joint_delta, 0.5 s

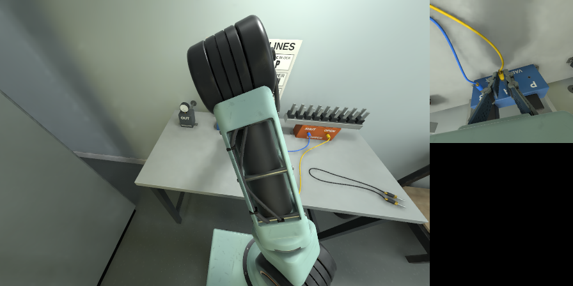R joints -49 34 -44 111 51 21 -28, 598 119 67, 46 2 -89, 0 100 3, 14. Torso joints 322. Base. Camera -2 146 607, 67 10 -74, 14 -99 0

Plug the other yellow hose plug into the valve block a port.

R507509503486500506502486
